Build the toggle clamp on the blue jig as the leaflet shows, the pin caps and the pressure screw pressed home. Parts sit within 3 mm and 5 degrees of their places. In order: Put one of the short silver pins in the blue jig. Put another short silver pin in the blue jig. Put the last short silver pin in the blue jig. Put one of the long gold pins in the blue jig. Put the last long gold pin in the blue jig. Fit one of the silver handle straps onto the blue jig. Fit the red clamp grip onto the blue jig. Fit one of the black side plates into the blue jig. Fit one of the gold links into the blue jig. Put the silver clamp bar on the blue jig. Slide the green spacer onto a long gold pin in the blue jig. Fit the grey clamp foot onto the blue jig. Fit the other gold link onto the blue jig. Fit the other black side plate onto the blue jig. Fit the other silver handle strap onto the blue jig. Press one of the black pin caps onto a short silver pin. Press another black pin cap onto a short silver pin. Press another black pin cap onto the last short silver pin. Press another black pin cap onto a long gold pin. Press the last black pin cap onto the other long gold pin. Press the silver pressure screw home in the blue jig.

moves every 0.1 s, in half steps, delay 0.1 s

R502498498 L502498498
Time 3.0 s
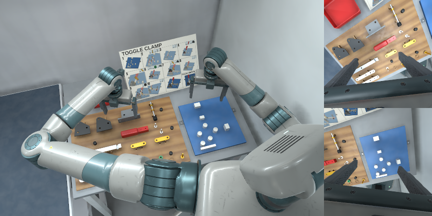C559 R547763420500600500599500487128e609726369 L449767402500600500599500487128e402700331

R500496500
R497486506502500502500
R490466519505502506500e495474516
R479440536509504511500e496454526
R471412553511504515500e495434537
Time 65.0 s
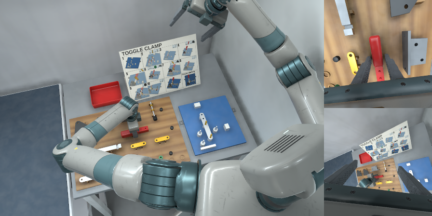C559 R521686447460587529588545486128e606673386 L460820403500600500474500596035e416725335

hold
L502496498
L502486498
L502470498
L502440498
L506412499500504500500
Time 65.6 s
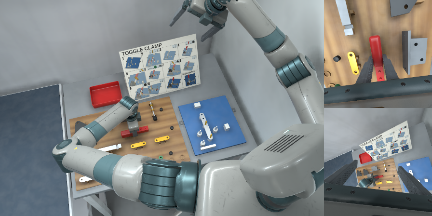C559 R521686447460587529588545486128e607673386 L460819403500600500474500596029e416724335

L527398508500514500500
L552398517500526500500
L577420525500538500500
L591444532500546500500
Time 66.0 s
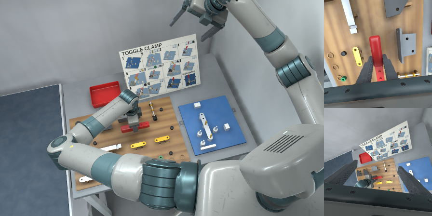C559 R521686447460587529588545486128e607673386 L463805404500600500479500598029e413719337

L597468533500550502500
L602482535500552500500e561524571
L602488537500552500500
L602492535500552500500
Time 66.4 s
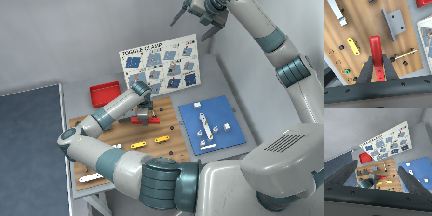C559 R521686447460587529588545486128e607673386 L477798410500600500505500600029e421722346

L602492535502552500500
L602494535502552500500
L602492535502552500500
L602494537500552500500
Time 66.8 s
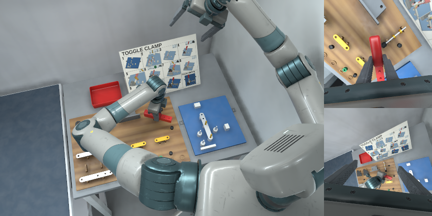C559 R521686447460587529588545486128e606673386 L492798415500600500532500595029e431726356

L602492537500552500500
L602494535500552500500
L604492535502552500500
L604492535502552500500e586494562
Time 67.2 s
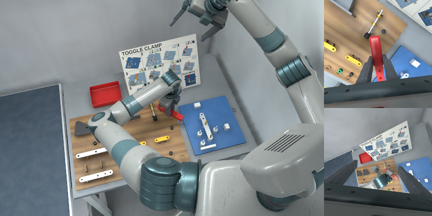C559 R521686447460587529588545486128e606673386 L508797421500600499557500582029e444728366

L602492535502552500500
L602492535502552500500
L602494535502552500500
L602494535502552500500
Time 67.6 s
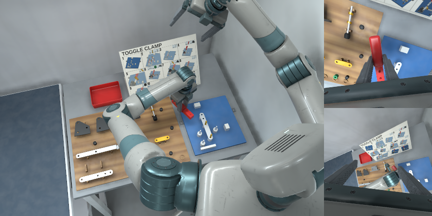C559 R521686447460587529588545486128e606673386 L524797427500600500578500563029e456727375

L602500535500552500500
L597508533500550500500
L579528527502542500500
L558548519502530500500
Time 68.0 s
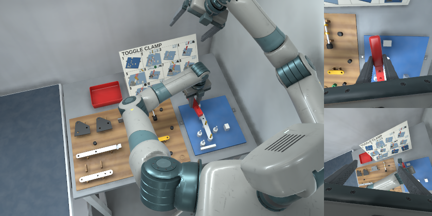C559 R521686447460587529588545486128e606673386 L539797432500600499592500538029e471726382

L535560511502518500500
L518560502
L506546499
L504530498
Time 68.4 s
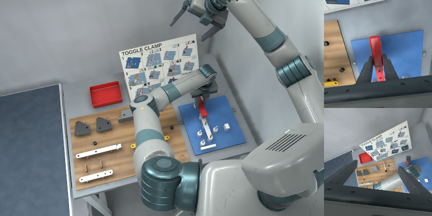C559 R521686447460587529588545486128e606673386 L547806435500600499597500526029e480728382

L502518498
L502510498
hold
hold
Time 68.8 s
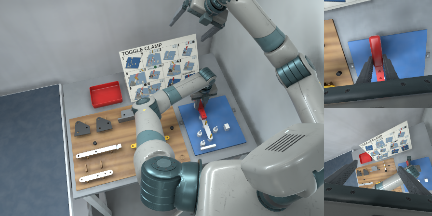C559 R521686447460587529588545486128e606673386 L547810435500600500597500525029e482729381

hold
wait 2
L501498494
L501500494
hold
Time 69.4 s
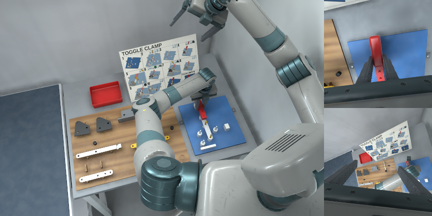C559 R521686447460587529588545486128e606673386 L547811435500600500597500525029e482730381

L500504496
L500506498
L502510498
L502508498
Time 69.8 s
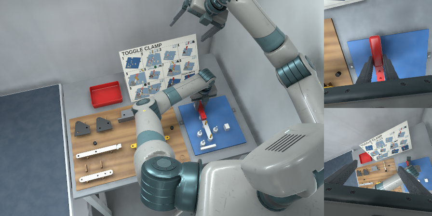C559 R521686447460587529588545486128e606673386 L547812435500600500597500525029e482730381

L502506498
hold
hold
hold
L502500496500500500510
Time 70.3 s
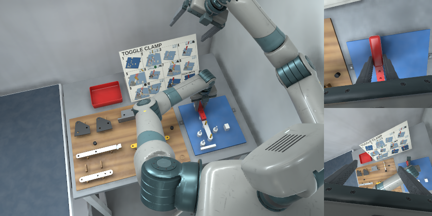C559 R521686447460587529588545486128e606673386 L547813435500600500597500525029e482731381

L502500496500500500509
hold
hold
L502490498e503490508
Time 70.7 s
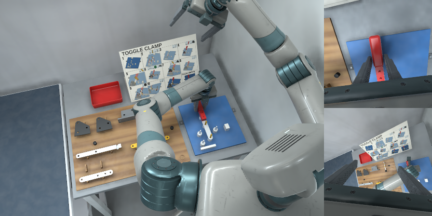C559 R521686447460587529588545486128e606673386 L547814435500600500597500525038e482731381

L502478498
L496454498
L488428495
L461416492
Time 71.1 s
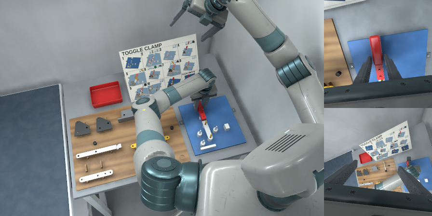C559 R521686447460587529588545486128e606673386 L547810435500600500597500525038e481729382

L422424485
L386446480500500500540
L363470476498500500540e381478471
L353488473498500500540
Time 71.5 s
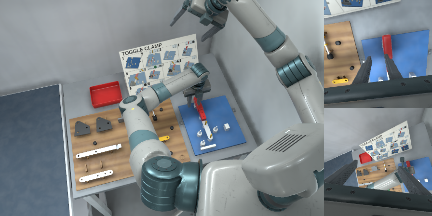C559 R521686447460587529588545486128e606673386 L535799433500600501597500525057e469725381

L349496474498500500518
L349500474
L347500474
L347500474
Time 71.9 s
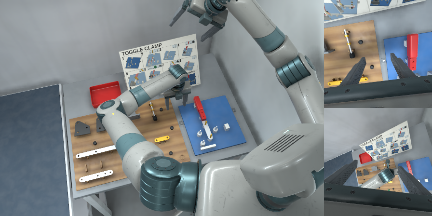C559 R521686447460587529588545486128e606673386 L511799430501600500597499525078e450722374

L347500474e400466441
L347500474e404462440
L347500472e410460440
L347500474500502502500e418460439
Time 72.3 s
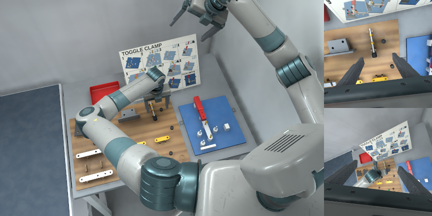C559 R521686447460587529588545486128e606673386 L487799426500600500597500525090e433718364

L347500474
L347500474
L347500474
L347500474
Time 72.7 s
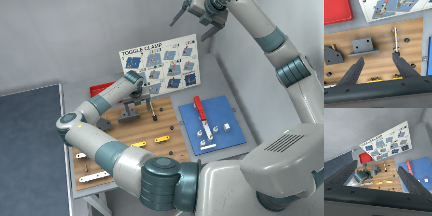C559 R521686447460587529588545486128e607673386 L463800423500600500597500524090e420711354

L347500474
L347502474
L347502474
L357512475
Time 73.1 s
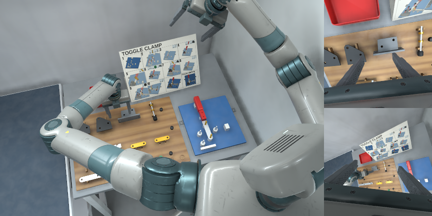C559 R521686447460587529588545486128e607673386 L439800419500600500597500524090e410705345

L373524477
L404534483
L441538489
L471532493
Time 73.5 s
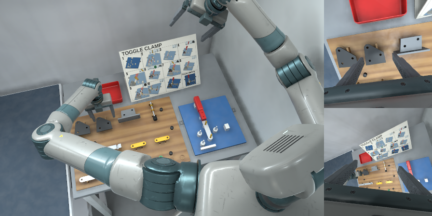C559 R521686447460587529588545486128e607673386 L420804417500600500597500524090e406702339

L491520495
hold
hold
hold
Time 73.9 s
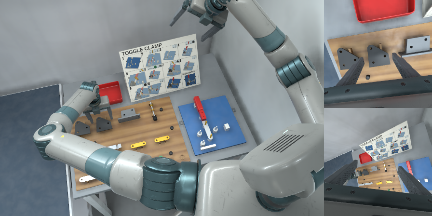C559 R521686447460587529588545486128e607673386 L417808416500600500597500524090e407704339

hold
L502508498e507504511
L502520498
L504534500
L504542500
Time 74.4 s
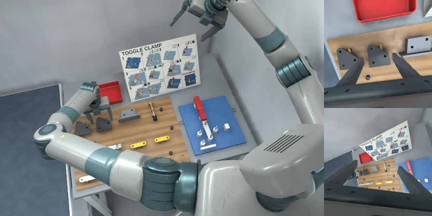C559 R521686447460587529588545486128e607673386 L417810416500600500597500524090e407704340

L502542498
L502536498500502500500
L502522498
hold
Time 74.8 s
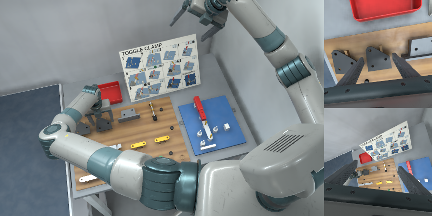C559 R521686447460587529588545486128e607673386 L417816416500600500597500524090e409708341

hold
L502498496500500500460
L502498496500500500460
L502498498500500500460
hold
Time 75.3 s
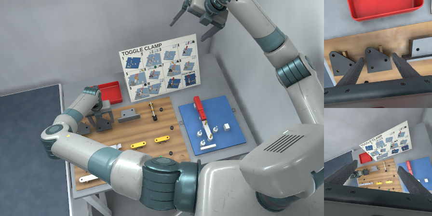C559 R521686447460587529588545486128e607673386 L417818416500600500597500524090e410709342

hold
L502496498502500500460
L502496498502500500490
L502496498500500500490
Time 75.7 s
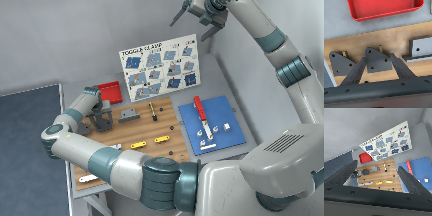C559 R521686447460587529588545486128e607673386 L417818416500600500597500524077e410709342

L502494498500500500490
L502484498
L504468498
L510438495
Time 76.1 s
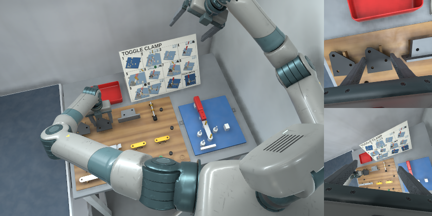C559 R521686447460587529588545486128e607673386 L417817416500600500597500524077e410709342

L524412494
L559406489
L595416483
L627442478
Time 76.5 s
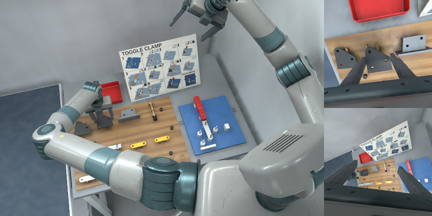C559 R521686447460587529588545486128e607673386 L422806416500600500597500524077e406703339

L642464475
L652480474e520520526
L654488472e527528534
L656490472
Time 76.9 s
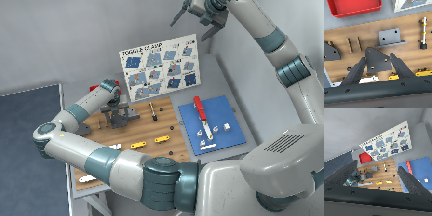C559 R521686447460587529588545486128e607673386 L444800412500600500597500524077e407702340

L656490474
L656492472
L656492472
L658492472
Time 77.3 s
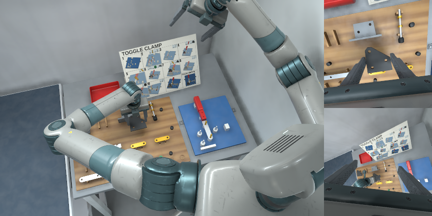C559 R521686447460587529588545486128e606673386 L468799408500600500597500524077e412708346

L658490474
L658490474e580556559
L656492474500502500500e586554560
L656492472e594552562
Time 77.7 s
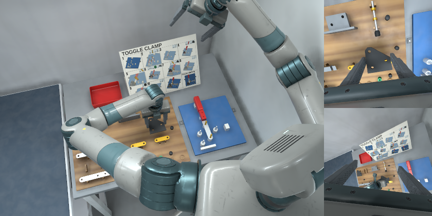C559 R521686447460587529588545486128e606673386 L492799404500600500597500524077e422717353

L656492474e602554559
L656490474e608552558
L656490474e616550556
L656492472e621548553
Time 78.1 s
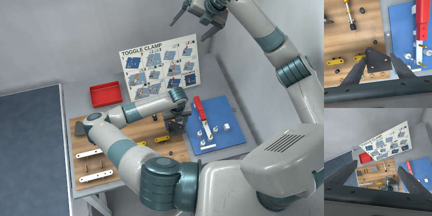C559 R521686447460587529588545486128e606673386 L516798400500600500597500523077e437725362

L656492472e627544549
L650496472e628540543
L638500475e622534533
L609514480e596528519
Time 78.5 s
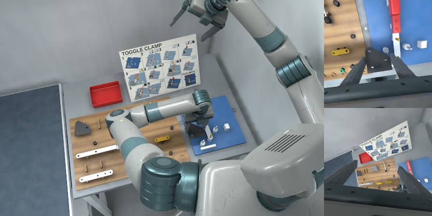C559 R521686447460587529588545486128e606673386 L542798396500600500597500523077e461734371

L575524485
L541526490
L520522494
L508514495
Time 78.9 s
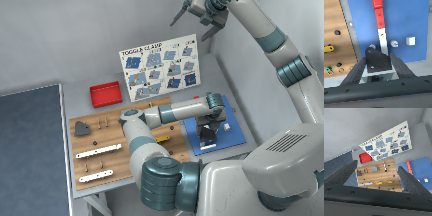C559 R521686447460587529588545486128e606673386 L551801394500600500597500523077e469737372

L504510498
hold
hold
hold
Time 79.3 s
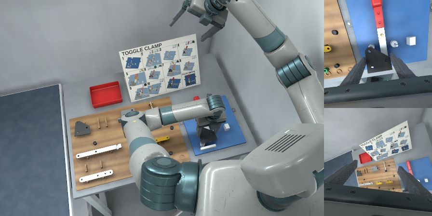C559 R521686447460587529588545486128e606673386 L551803394500600500597500523077e470738371

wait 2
L502498498
L502502496
L504506496
L504508496
L502510496
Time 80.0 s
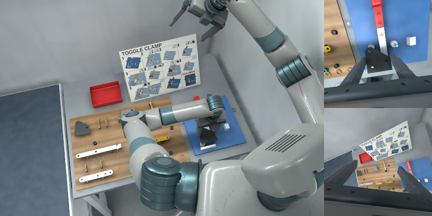C559 R521686447460587529588545486128e606673386 L551804394500600500597500523077e470738371

L502512498
L500512498
L502512498
L502512498
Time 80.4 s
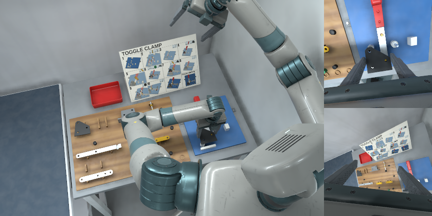C559 R521686447460587529588545486128e606673386 L552806394500600500597500523077e470739370

L502514498
L502512498
L502512498
L502512498
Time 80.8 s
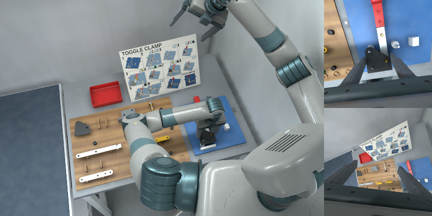C559 R521686447460587529588545486128e606673386 L552809394500600500597500523077e470740370

L502512496
L502512496
L502512496
L502514498
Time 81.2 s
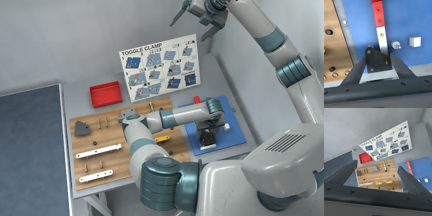C559 R521686447460587529588545486128e606673386 L552811394500600500597500523077e470741369

L502514498
L502512498
hold
hold
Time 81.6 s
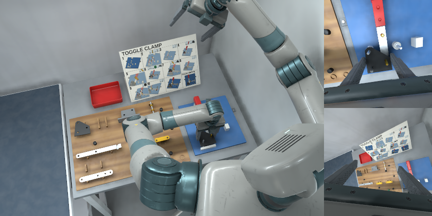C559 R521686447460587529588545486128e606673386 L552814394500600500597500523077e471742368

L502500498
hold
hold
hold
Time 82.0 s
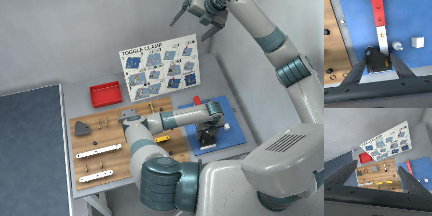C559 R521686447460587529588545486128e606673386 L552814394500600500597500523077e471742368

L502498498500500500510
L502498498500500500508
hold
hold
L500492498
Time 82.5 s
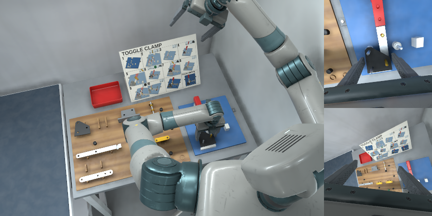C559 R521686447460587529588545486128e606673386 L552814394500600500597500523085e471742368

L500480498
L498458498500502500500
L496430496500504500500
L486420497500514500500e478464528
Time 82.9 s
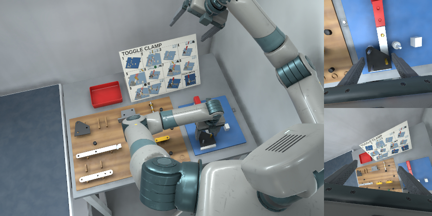C559 R521686447460587529588545486128e606673386 L551811394500600500597500523085e471741368

L468426497500528502500e462456528
L451444496500540502460
L439464495500548500460
L435478494500550500466
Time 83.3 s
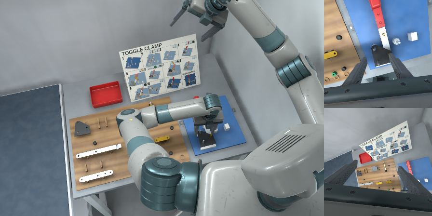C559 R521686447460587529588545486128e606673386 L545800393500600500600500505045e463734372

L433488496500552500500
L435494496500552500500
L435498496500554500500
L435500494500554502500
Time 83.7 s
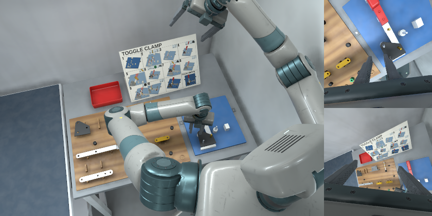C559 R521686447460587529588545486128e606673386 L536798393501600500598500480036e455730372

L435502496500552502500
L435502496498552500500
L435502496498552500500
L435502496500552500500
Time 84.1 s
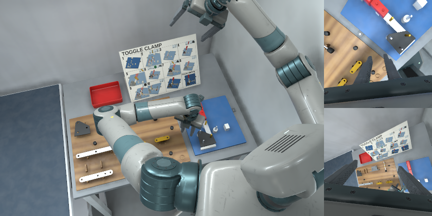C559 R521686447460587529588545486128e606673386 L526799393500600500588500453036e446725370

L435500494500552500500
L435502494500554500500
L435502494500554500500e448456485
L435502496500554500500e450458482
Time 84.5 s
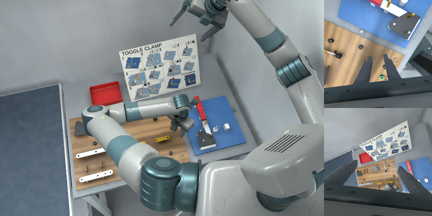C559 R521686447460587529588545486128e606673386 L515800393500600500571500430036e437719367

L433504496500552502500
L435506496500552502500
L435508496500552500500
L439514495500550500500
